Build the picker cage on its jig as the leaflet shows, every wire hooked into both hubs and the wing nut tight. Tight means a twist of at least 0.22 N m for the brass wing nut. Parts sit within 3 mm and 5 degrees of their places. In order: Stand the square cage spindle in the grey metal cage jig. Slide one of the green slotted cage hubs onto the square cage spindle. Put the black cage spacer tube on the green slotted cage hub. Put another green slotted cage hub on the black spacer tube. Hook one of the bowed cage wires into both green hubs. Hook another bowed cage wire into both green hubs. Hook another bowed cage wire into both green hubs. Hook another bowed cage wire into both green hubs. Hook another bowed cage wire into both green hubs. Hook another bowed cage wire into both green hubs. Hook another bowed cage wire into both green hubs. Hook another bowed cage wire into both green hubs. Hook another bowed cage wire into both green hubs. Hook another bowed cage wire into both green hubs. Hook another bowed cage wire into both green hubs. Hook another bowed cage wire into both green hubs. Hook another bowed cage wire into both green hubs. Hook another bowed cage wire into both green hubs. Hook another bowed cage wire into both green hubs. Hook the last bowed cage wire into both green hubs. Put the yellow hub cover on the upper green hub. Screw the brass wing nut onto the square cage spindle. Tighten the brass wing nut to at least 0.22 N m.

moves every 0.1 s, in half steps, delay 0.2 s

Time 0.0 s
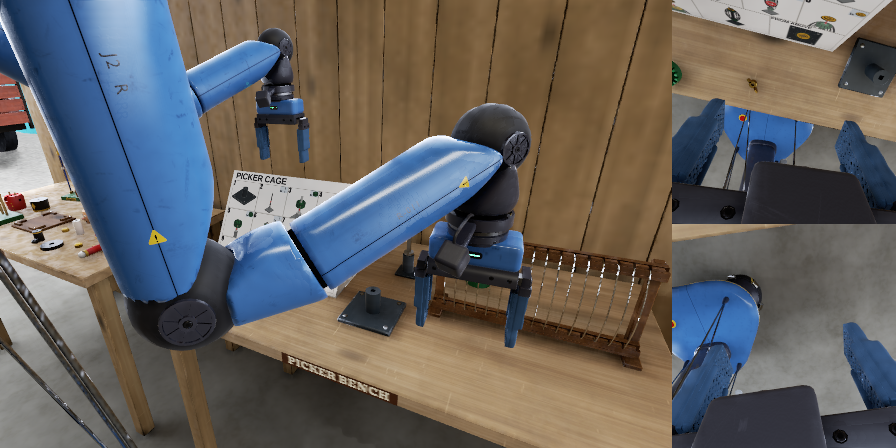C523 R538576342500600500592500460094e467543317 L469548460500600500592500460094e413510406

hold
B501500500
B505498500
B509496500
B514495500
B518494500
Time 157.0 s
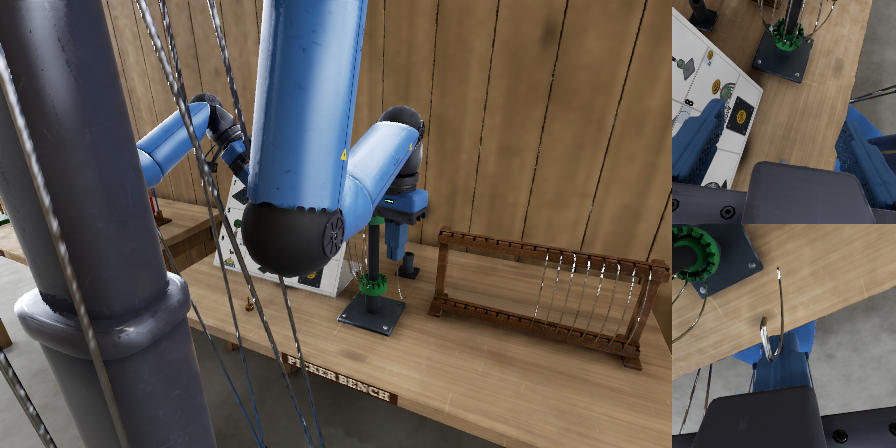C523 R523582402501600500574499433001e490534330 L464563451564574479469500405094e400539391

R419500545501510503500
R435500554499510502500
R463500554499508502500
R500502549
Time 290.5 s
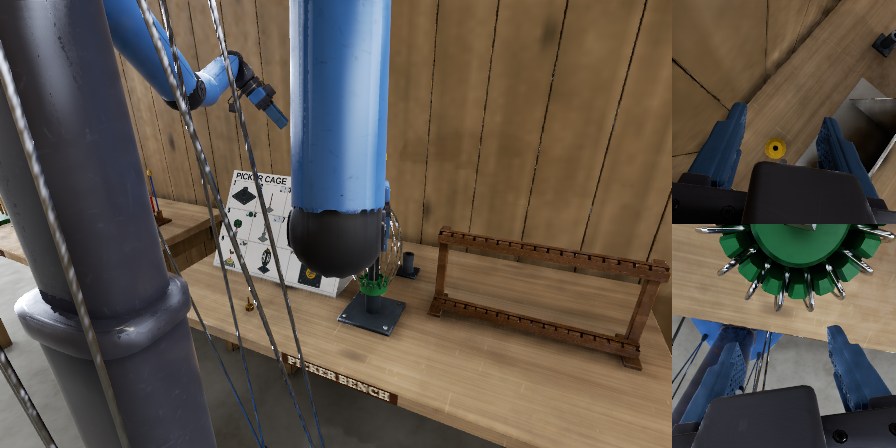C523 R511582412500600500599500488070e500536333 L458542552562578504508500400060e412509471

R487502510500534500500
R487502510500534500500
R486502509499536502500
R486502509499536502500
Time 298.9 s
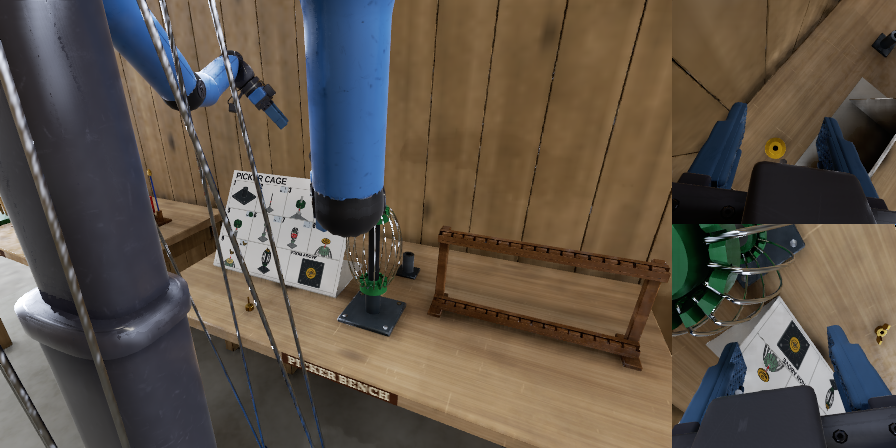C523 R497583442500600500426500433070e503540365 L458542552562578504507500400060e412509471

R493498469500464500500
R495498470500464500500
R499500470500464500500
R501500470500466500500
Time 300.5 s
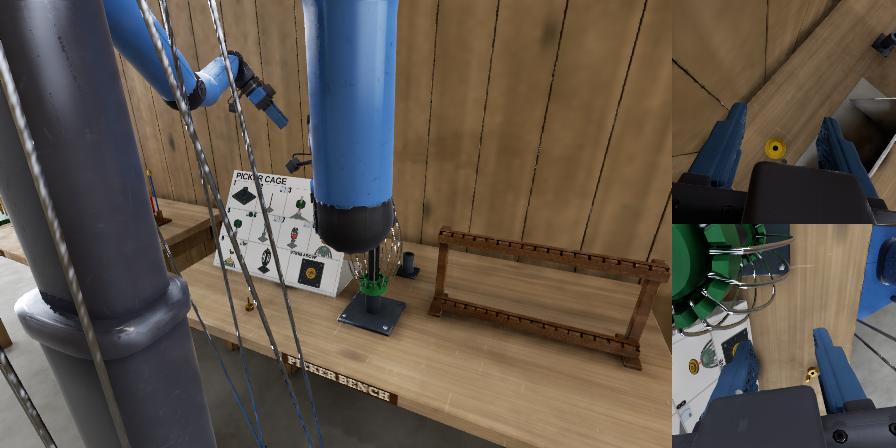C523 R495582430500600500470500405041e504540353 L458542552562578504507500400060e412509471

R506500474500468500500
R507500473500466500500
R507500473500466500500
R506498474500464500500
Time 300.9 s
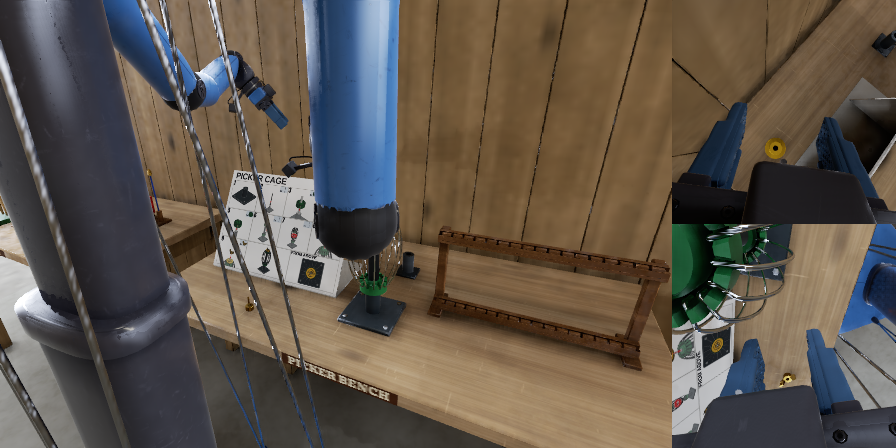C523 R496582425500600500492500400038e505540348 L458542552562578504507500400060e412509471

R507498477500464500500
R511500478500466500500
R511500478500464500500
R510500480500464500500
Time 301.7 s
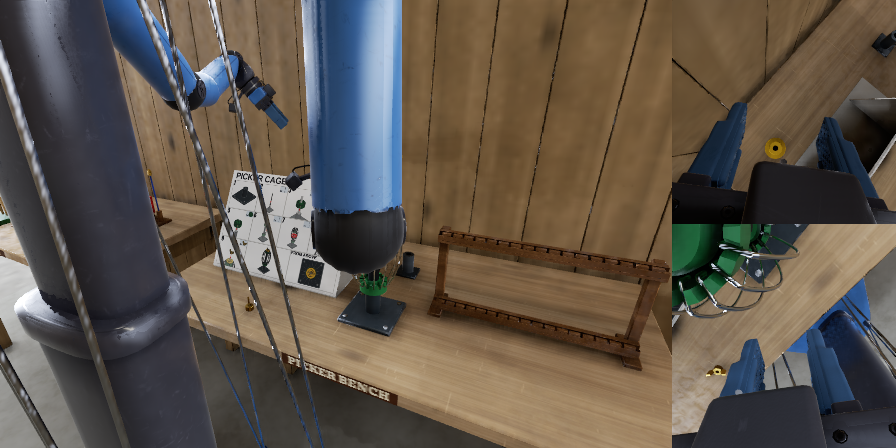C523 R501582415500600500545500411038e505537337 L458542552562578504507500400060e412509471

R509498482498464499500
R509500484498464499500
R508500486500466500500
R508500486500466500500
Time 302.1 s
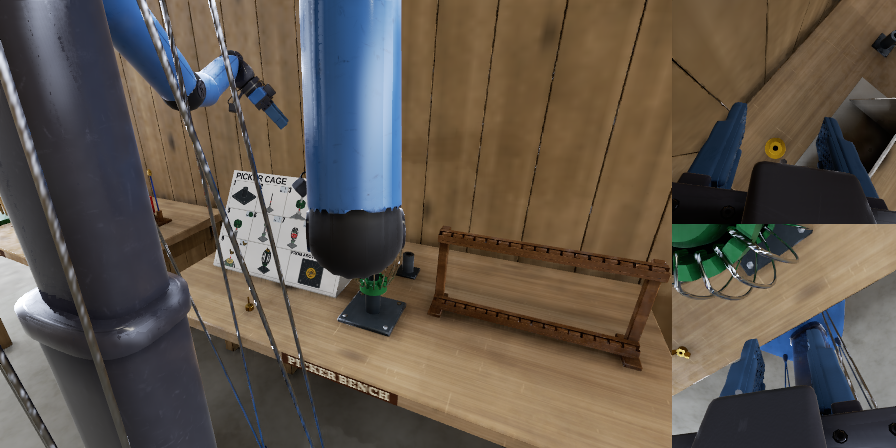C523 R503582411500600500568500427038e504536333 L458542552562578504507500400060e412509471

R508500486501464498500
R508500486501466498500
R506500485500468500500
R504500489500474500500
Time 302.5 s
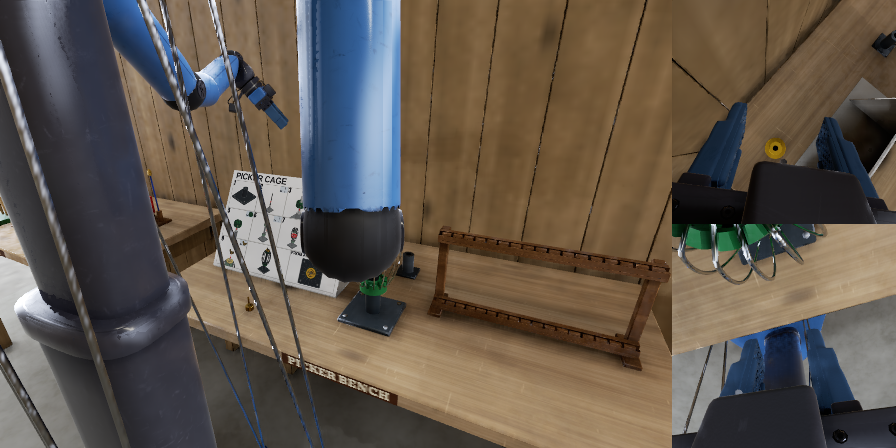C523 R505582408500600500586500448038e503535329 L458542552562578504507500400060e412509471

R504498491500480500500
R503498493500484500500
R501500496500490500500
R501500498500496500500
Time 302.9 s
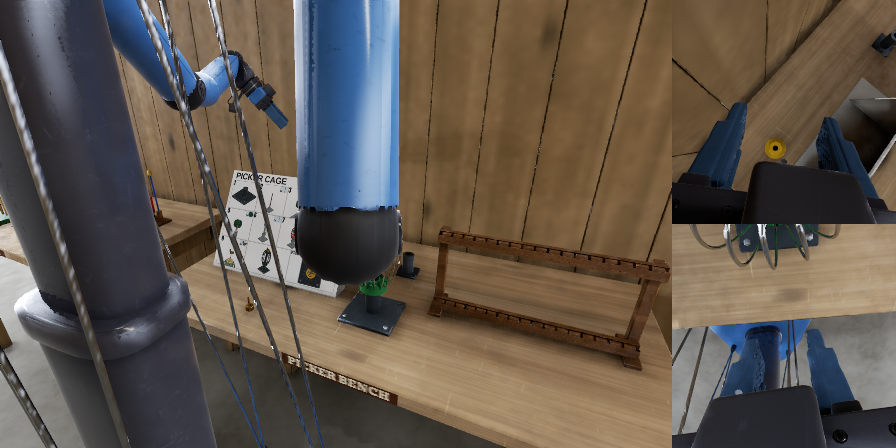C523 R506582406500600500594500465038e502534327 L458542552562578504507500400060e412509471

hold
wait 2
B499502498
B497507495
B495512492
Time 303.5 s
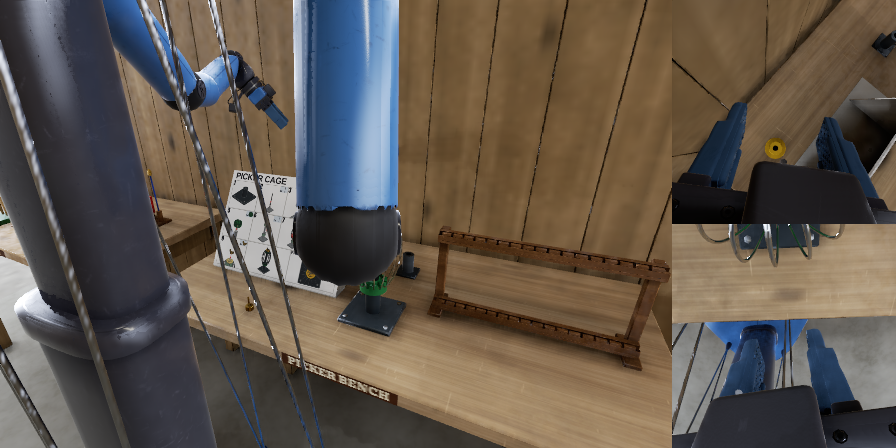C523 R506582405500600500595500469038e502534326 L458542552562578504507500400060e412509471

B493516489
B491521486
B489525482
B487529479
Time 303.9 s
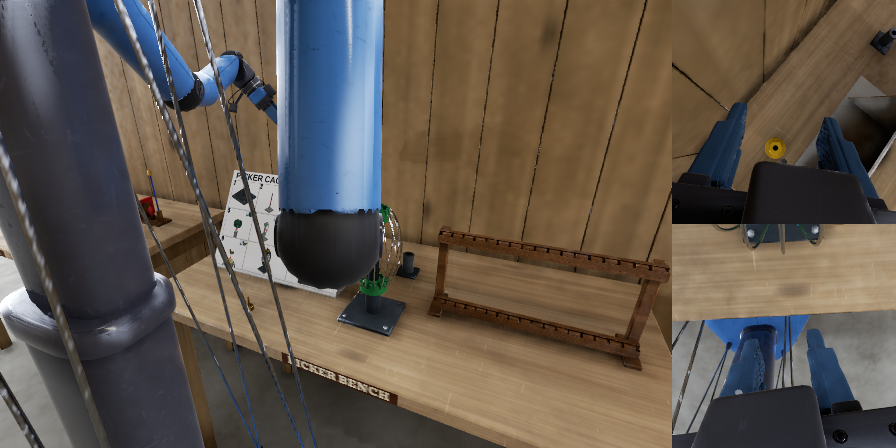C523 R502582404500600500594500466038e496534325 L458542552562579503505500400060e410509472

B486533477
B485536475
B484538473
B483541471
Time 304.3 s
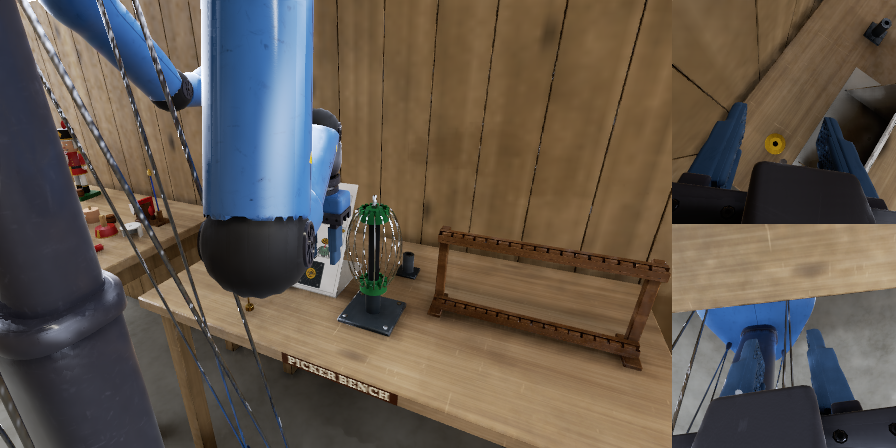C523 R490582400500600500592500460038e479534322 L455542551562579499499500400060e403509474

B482544470
B481545469
B481546468
B481546467
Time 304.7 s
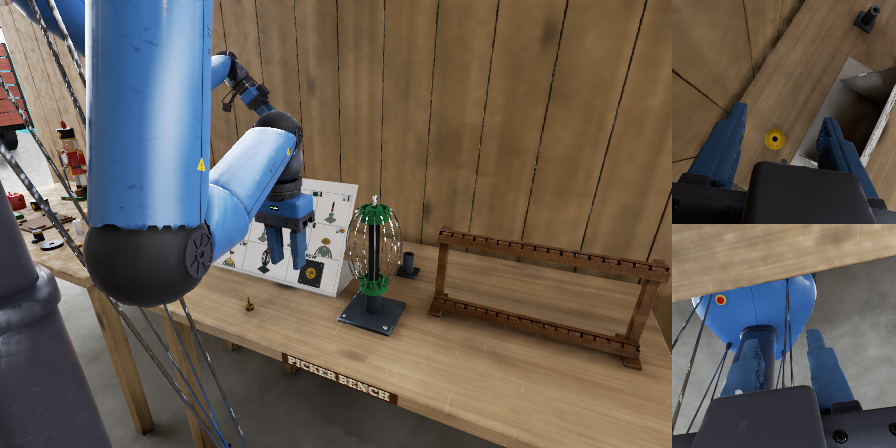C523 R474582397500600500588500452038e456534320 L452542550562579494490500401060e393509478

L500500500 B480546467
B481546468
B481545468
B482543469
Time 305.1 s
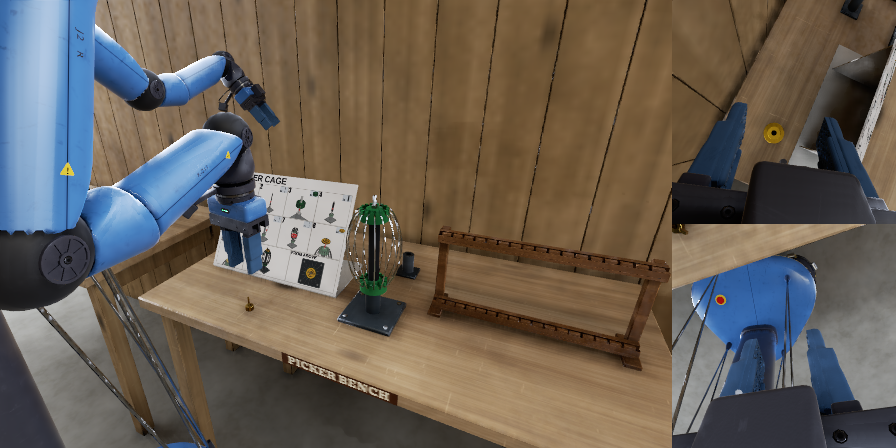C523 R454582395500600500583500444038e429534320 L448542549561578487480500402060e383509483

B483541471
B484539473
B484536475
B486533477
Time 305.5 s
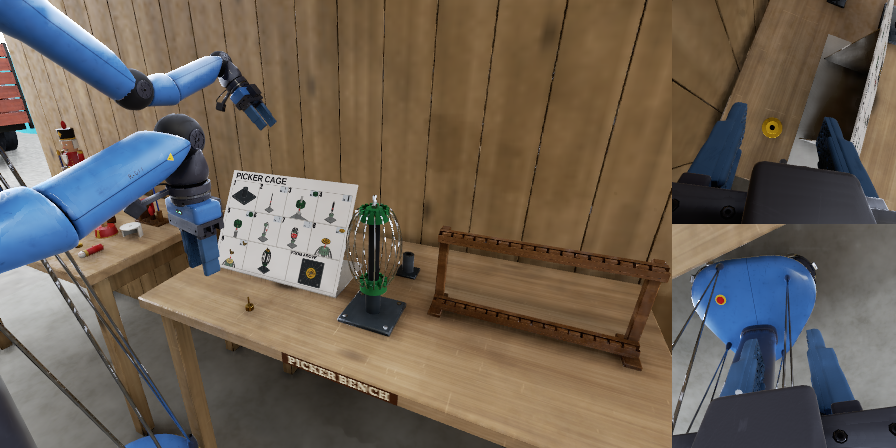C523 R436582395500600500577500436038e404534322 L445541548559578482471500404060e373509490

B488529479
B489525482
B491521485
B493517489
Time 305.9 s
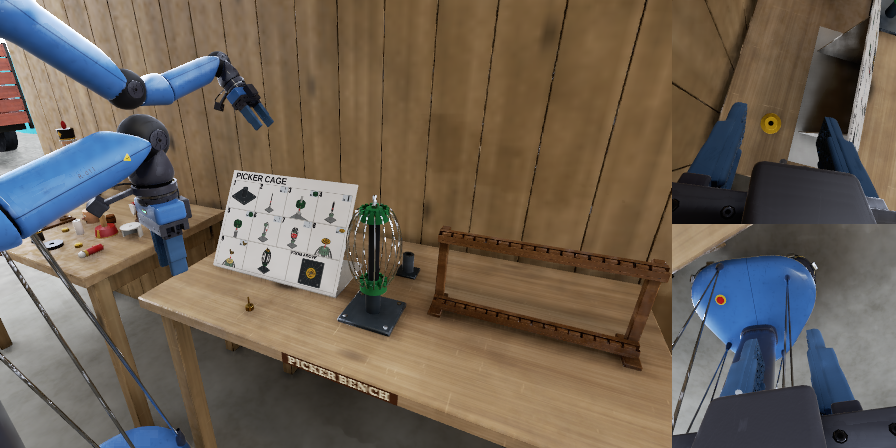C523 R422582396500600500572500431038e385534326 L442541549558578477464500407060e367509495

B495512492
B497507495
hold
hold
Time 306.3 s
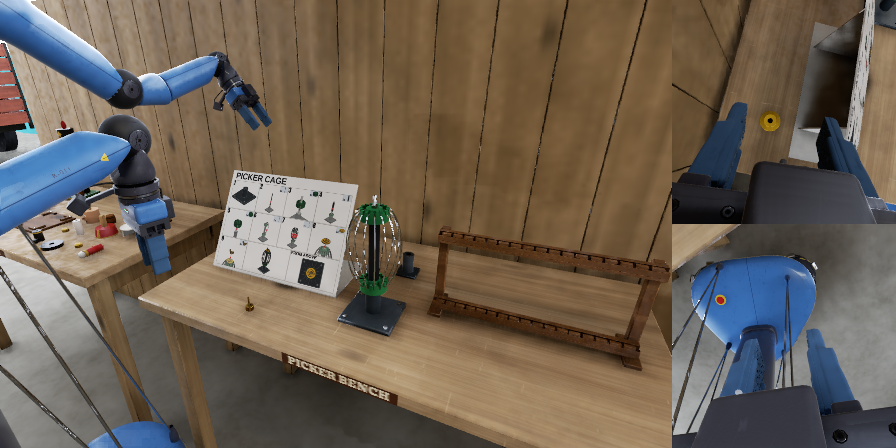C523 R415582397500600500569500428038e375534328 L441542549557578475460500408060e363509498

hold
R501502498 L501502498
R498508499e500508500 L497508501e500508500
R497516501e500518500 L497516501e500518500
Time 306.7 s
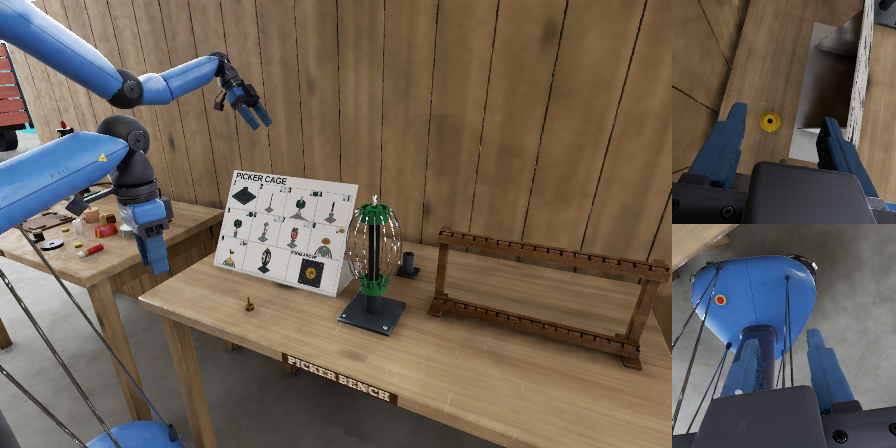C523 R415582397500600500569500428038e374534329 L441542549557578475460500408060e363509498

R499522502e502526501 L499522502e500526500
R500530500e500532500 L500530500e500532500
R501538498e500538500 L501538498e500538500
R501546498e500540500 L501546498e500542500
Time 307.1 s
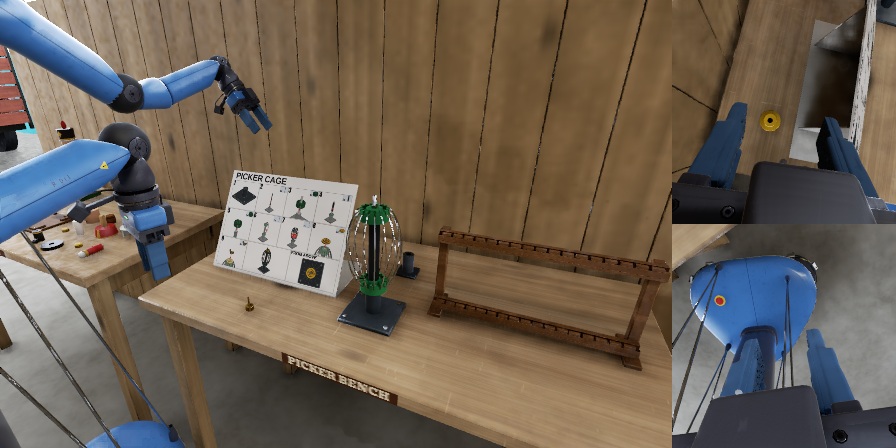C523 R415585397500600500569500428038e374537329 L441545549557578475460500408060e363512498

R500550500e500540500 L500550500e500542500
R500544500e500540500 L500546500e500540500
R500542500e500540500 L500540500e500540500
R500540500e500540500 L500538500e500540500
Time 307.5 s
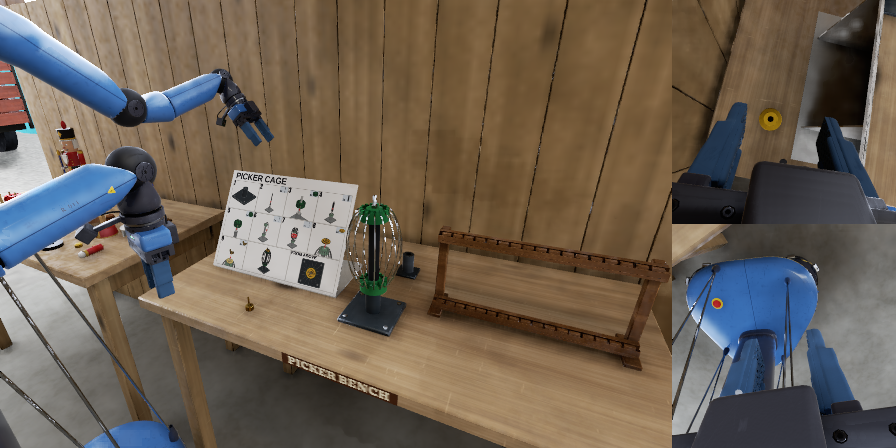C523 R415596397500600500569500428038e374546328 L441555549557579475460500408060e363521498

R500540500e500540500 L500540500e500540500
R500536500e500540500 L500538500e500540500
R500538500e500540500 L500538500e500540500
R500538500e500540500 L500536500e500540500
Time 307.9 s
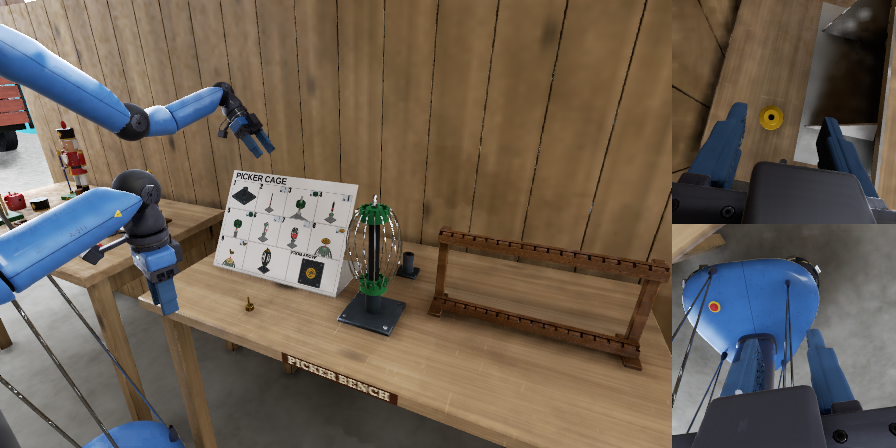C523 R415605397500600500569500428038e374555328 L441565549557578475460500408060e363530498

R500540500e500540500 L500538500e500540500
R500538500e500540500 L500538500e500540500
R500540500e500540500 L500542500e500540500
R500540500e500540500 L500540500e500540500
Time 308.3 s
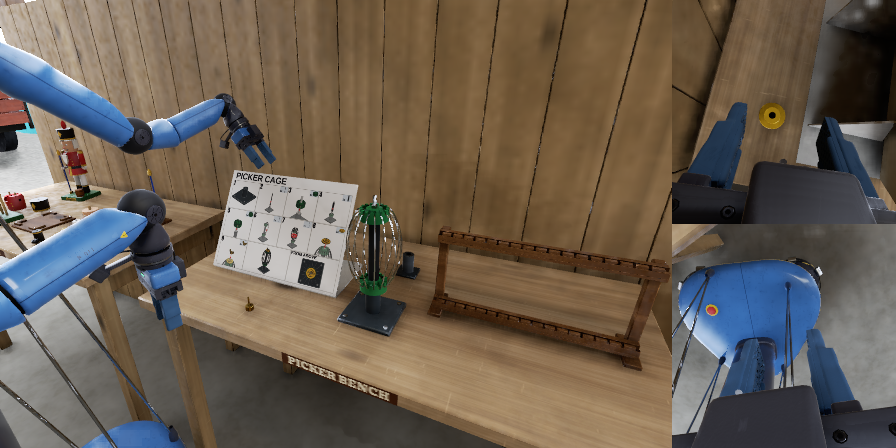C523 R415614397500600500569500428038e374564328 L441573549557578475460500408060e363539498

R498538499e500540500 L500536500e500540500
R498540499e500540500 L498538499e500542500
R500542500e500540500 L498542499e500542500
R500540500e500540500 L500540500e500540500
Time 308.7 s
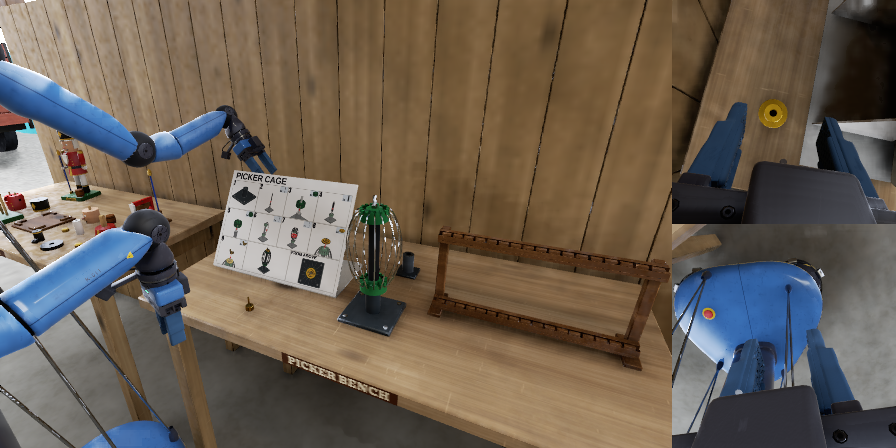C523 R415623397500600500569500428038e374573328 L441582549557578475460500408060e363548498

R500538500e500540500 L500540500e500540500
R500538500e500540500 L500538500e500540500
R500538500e500540500 L500538500e500540500
R500540500e500540500 L500540500e500540500
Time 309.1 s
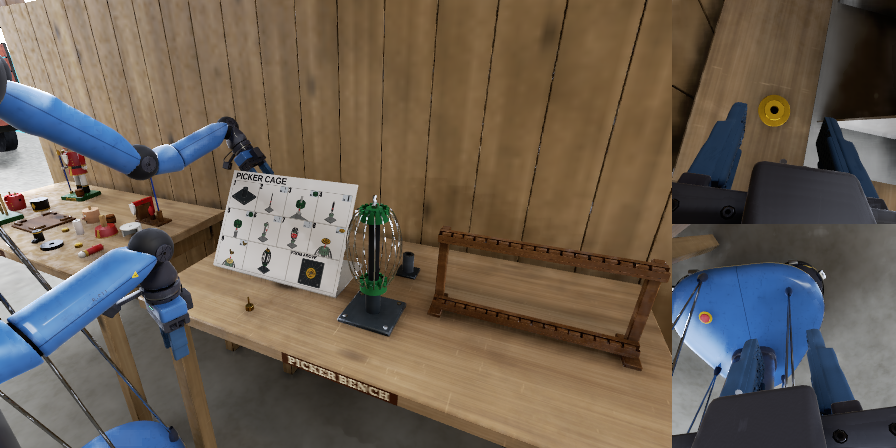C523 R415632397500600500569500428038e374582328 L441592549557578475460500408060e363557498

R500540500e500540500 L500540500e500540500
R500540500e500540500 L500540500e500540500
R500538500e500540500 L500538500e500540500
R500538500e500540500 L501538498e500540500
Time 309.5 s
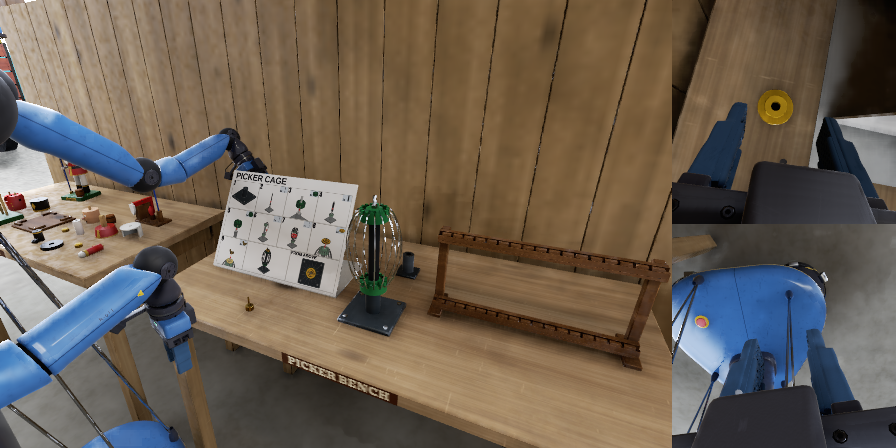C523 R415641397500600500569500428038e374591328 L441601549557578475460500408060e363566498

R500538500e500540500 L501536498e500540500
R500538500e500540500 L498538499e500540500
R500534500e500540500 L498536499e500540500
R498528499e500540500 L500528500e502538501
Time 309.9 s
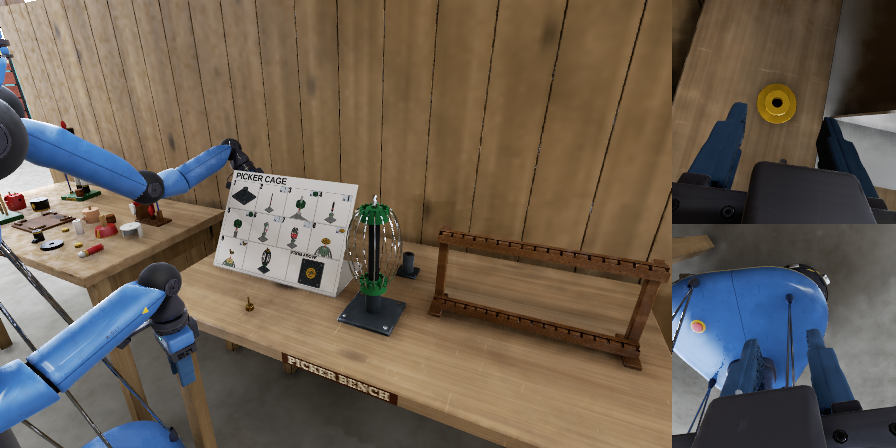C523 R415650397500600500569500428038e374600328 L441609549557578475460500408060e363575498

R498522499e500530500 L500520500e502528501
R500512500e500516500 L500512500e500514500
hold
hold
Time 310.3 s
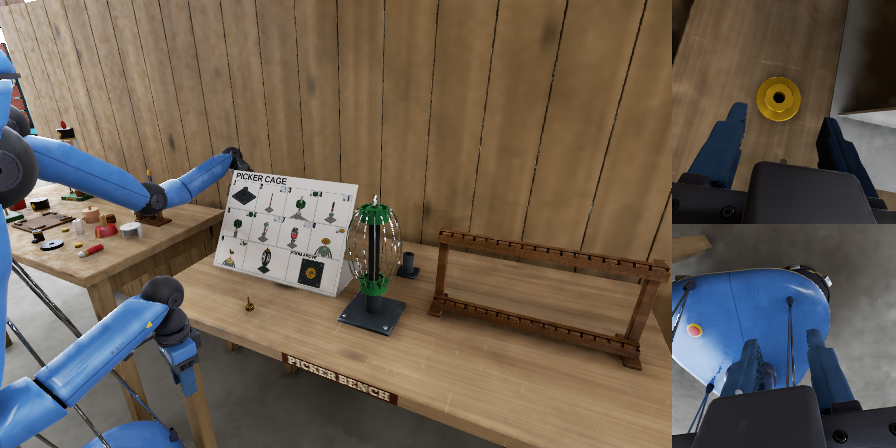C523 R415656397500600500569500428038e374608328 L441616549557578475460500408060e363583498

L501502498500500500487
L505508498
L512516496
L517524494
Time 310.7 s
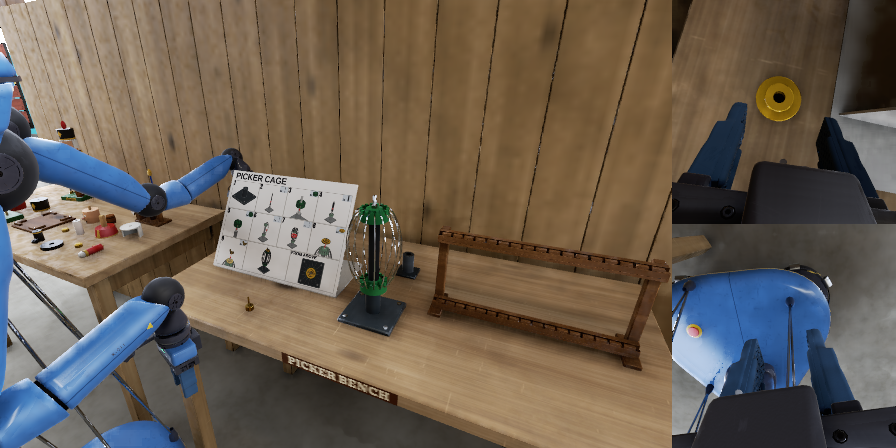C523 R415657397500600500569500428038e375609329 L441617549557578475460500408060e363584498

L521530491
L523532490
L523532490
L522532489
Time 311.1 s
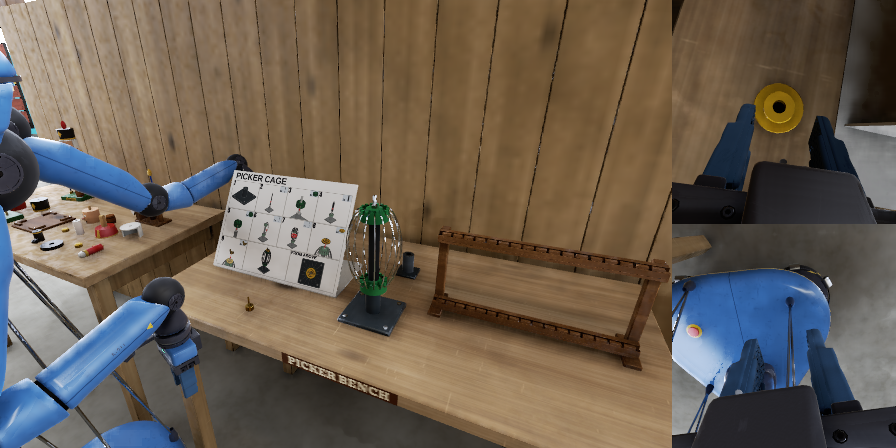C523 R415657397500600500569500428038e375609329 L445623547557578475460499408047e365583498

L519530490
L516524493
L512516496
L505508498502500501500
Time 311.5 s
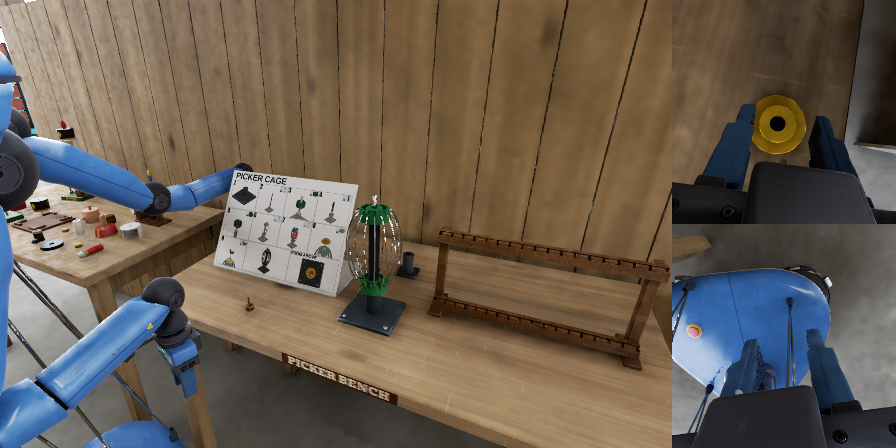C523 R415657397500600500569500428038e375609329 L450630545557578475460499408047e367582497

hold
hold
L500500500
hold
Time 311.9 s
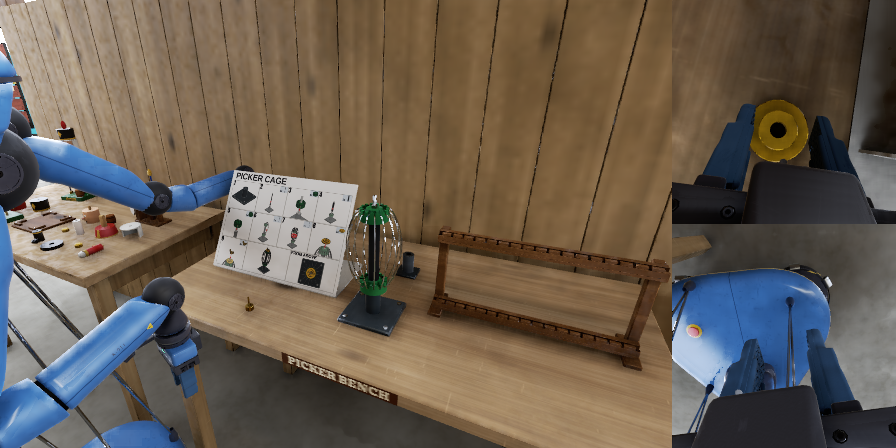C523 R415657397500600500569500428038e375609329 L451631544556579475460500408047e368582496

L503504499
L507506499
L507508499
L506508500
L504508500
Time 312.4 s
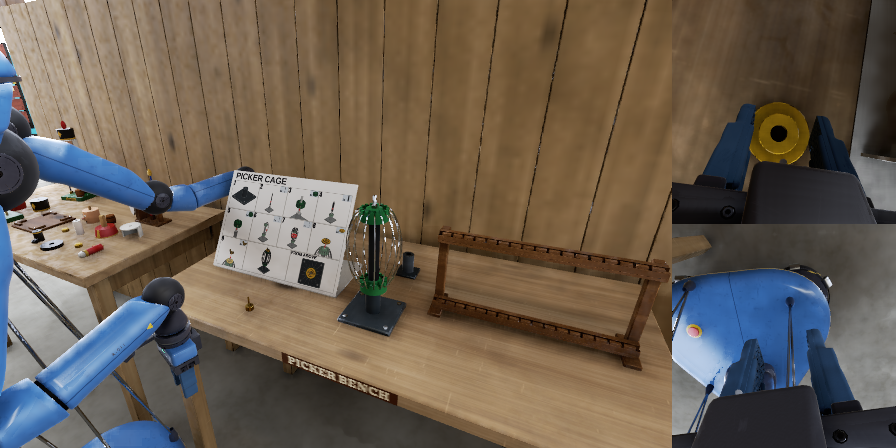C523 R415657397500600500569500428038e375609329 L452632544556579475460500408047e369581497

L502508501
L500508500
L500506500
hold
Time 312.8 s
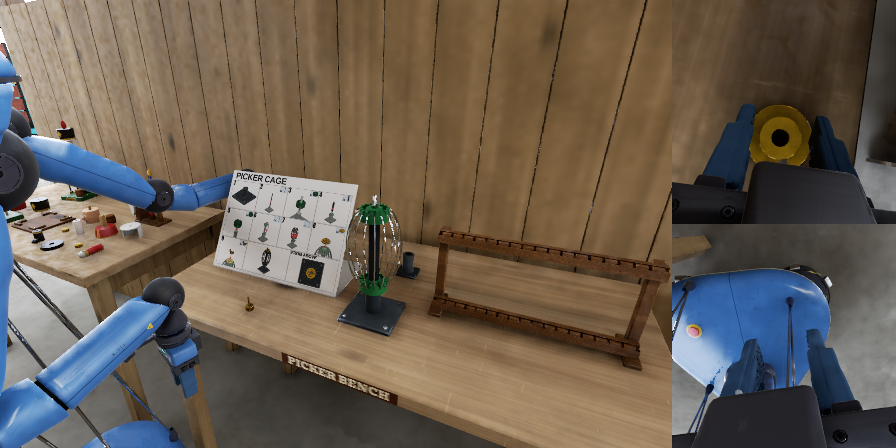C523 R415657397500600500569500428038e375609329 L453634544556579475460500408047e370580497

hold
L500504500500500500460
L500504500500500500460
L500504500500500500460
R500500500 L500506500499500502461
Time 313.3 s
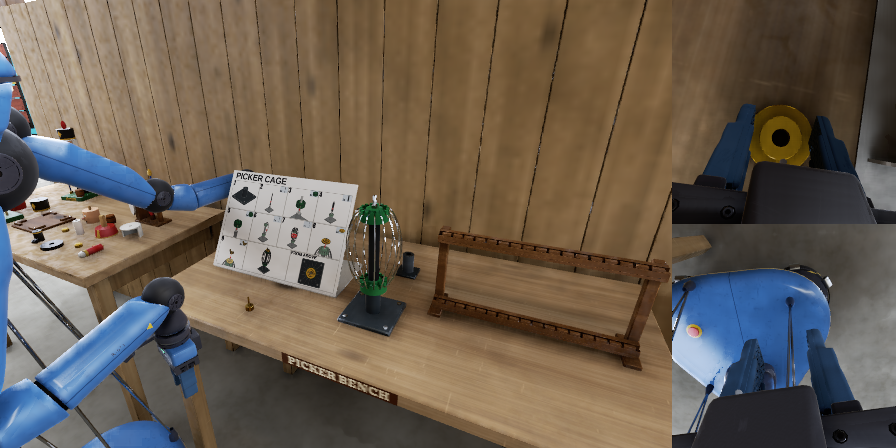C523 R415657397500600500569500428038e375609329 L453634544557579475460500408047e370580497

hold
hold
hold
hold
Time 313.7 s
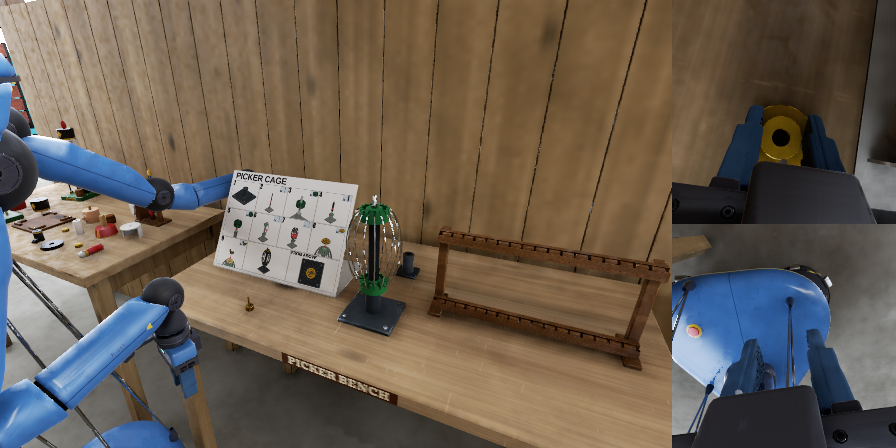C523 R415657397500600500569500428038e375609329 L453634544556579475460500408034e370579498

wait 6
L500498500
L500492500
L500486500
L497482501
L495478502
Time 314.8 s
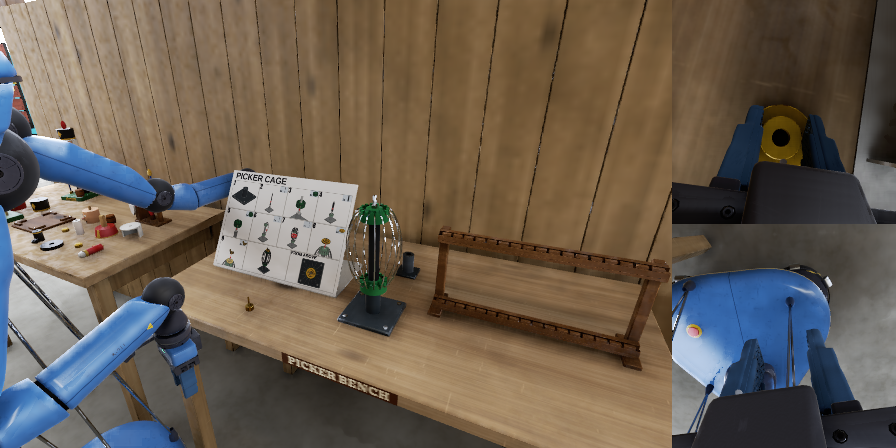C523 R415657397500600500569500428038e375609329 L453634544556579475460500408034e370580497

L493476501
L492474503
L491472505
L490476503
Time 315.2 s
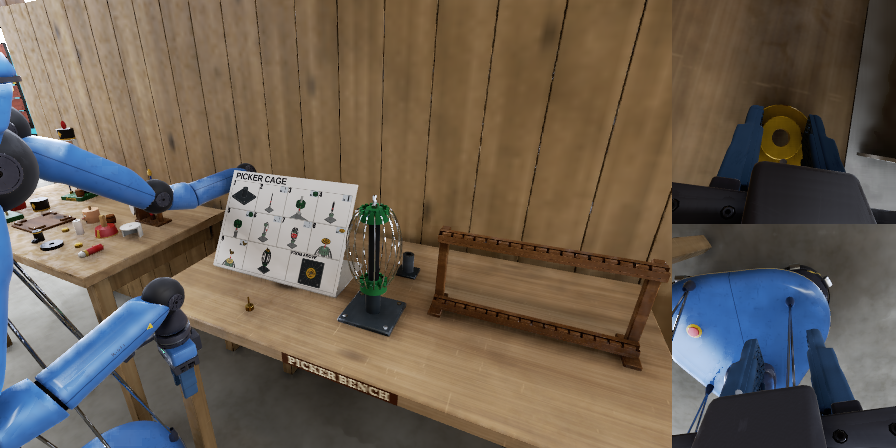C523 R415657397500600500569500428038e375609329 L452629545556579475460500408034e369581497

L493482501
hold
hold
hold
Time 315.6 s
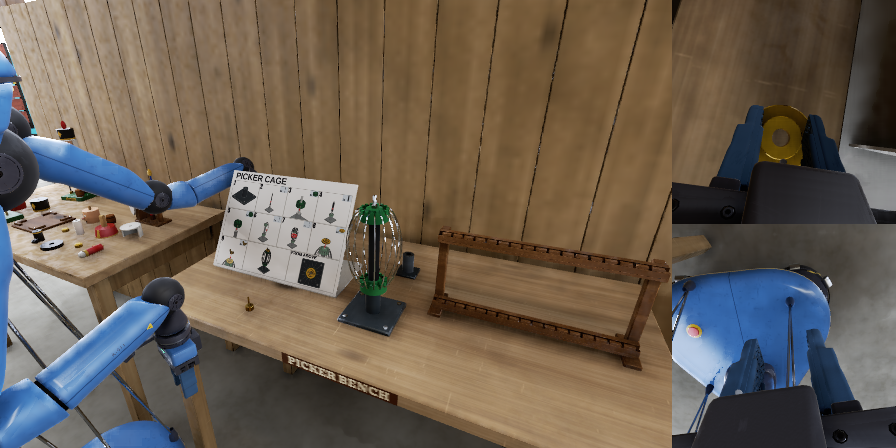C523 R415657397500600500569500428038e375609329 L450624546556579475460500408034e368581497

L496488500
L490476503
L484464507
L480454507
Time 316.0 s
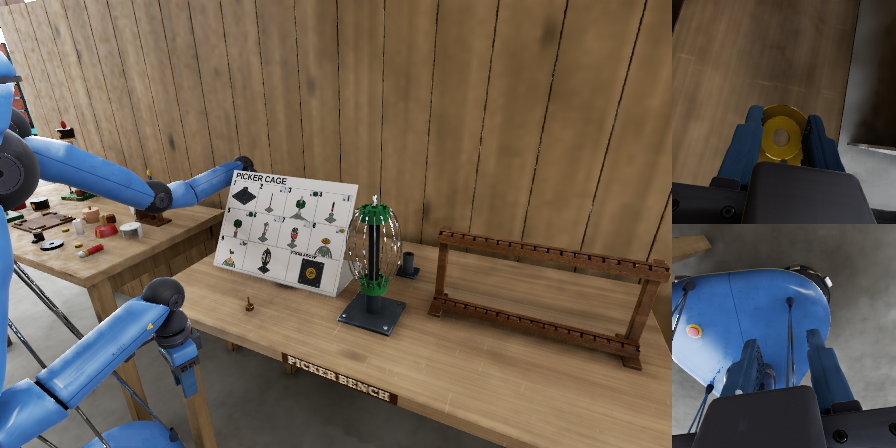C523 R415657397500600500569500428038e375609329 L450622546556579475460500408034e368581497

L477446508
L476440506500498500500
L481430505500494500500
L488424504500490500500
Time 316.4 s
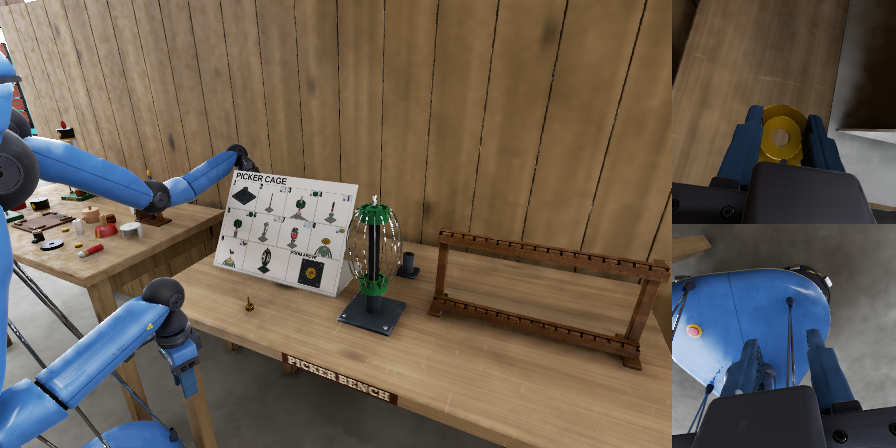C523 R415657397500600500569500428038e375609329 L445612548556579476460500408034e366582498

L494418504500488500500
L499414502498484499500
L499412502498482499500
L500414500500482500500
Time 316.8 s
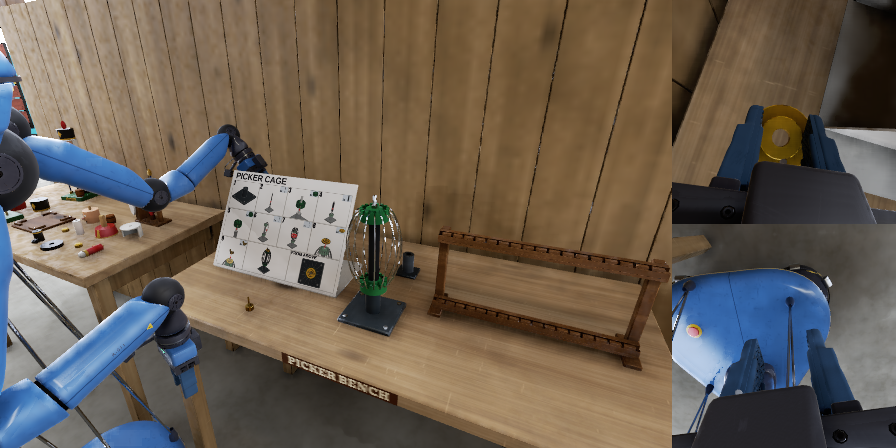C523 R415657397500600500569500428038e375609329 L443594548558579481469500405034e366580500

L507416494500480500500
L516416487500478500500
L528422479500474500500
L537428472500470500500
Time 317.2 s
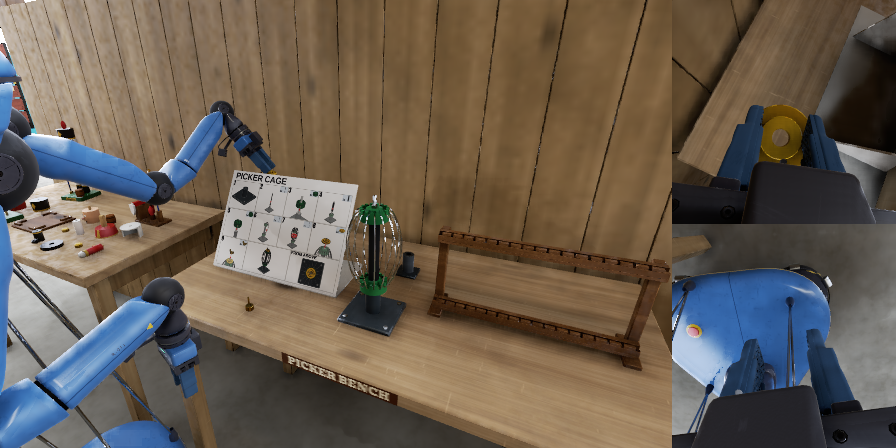C523 R415657397500600500569500428038e375609329 L444575548561579490484500401034e369576502

L545438462500470500500
L548446455500470500500
L553458448500474500500
L558468441500480500500
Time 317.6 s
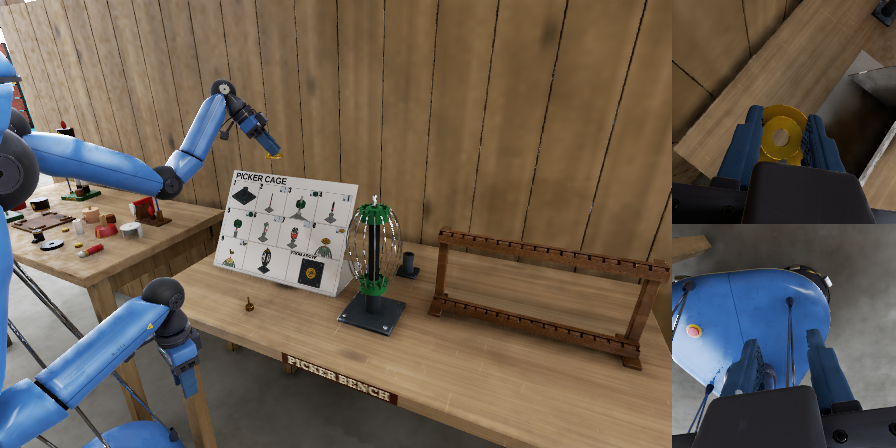C523 R415657397500600500569500428038e375609329 L452560541561579504506500400034e377571499

L559478439500486500500
L559486438501490498500
L561492434501494498500
L561494429500494500500
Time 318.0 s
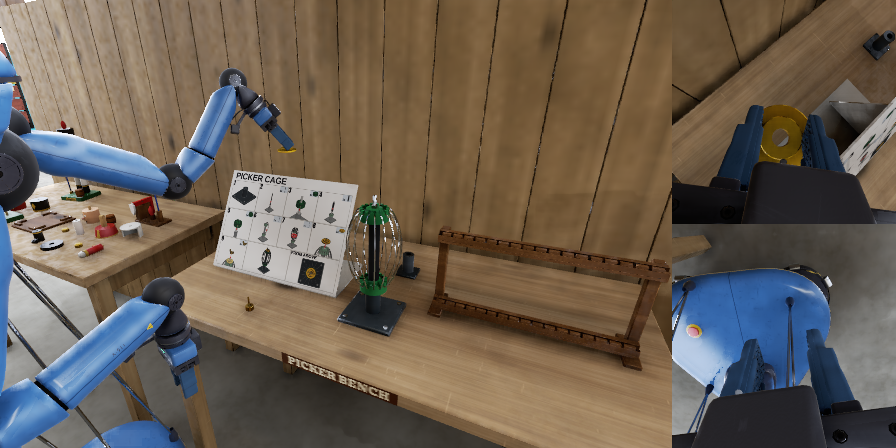C523 R415657397500600500569500428038e375609329 L465554528560579513521500402034e387568490

L560494431
L560494436500496500500
L558494435
L556496430
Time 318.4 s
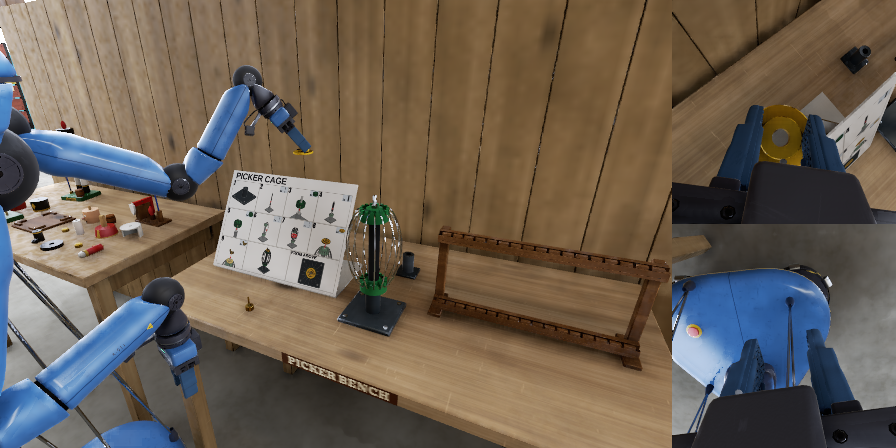C523 R415657397500600500569500428038e375609329 L479552513560579515525500403034e395566480

L553498426501502498500
L553498426501504498500
L547500426500506500500
L544498423500510500500
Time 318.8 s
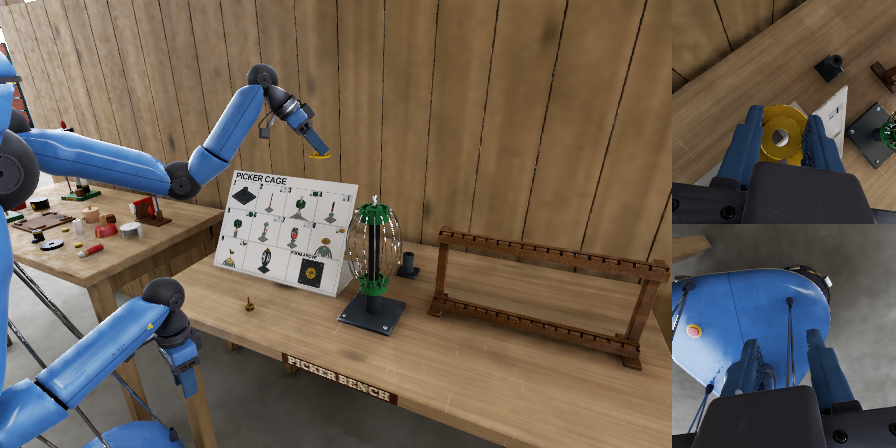C523 R415657397500600500569500428038e375609329 L492552497560579515525500403034e402562470

L542498422500512500500
L541498424500512500500
L540498421500512500500
L538500421501512498500
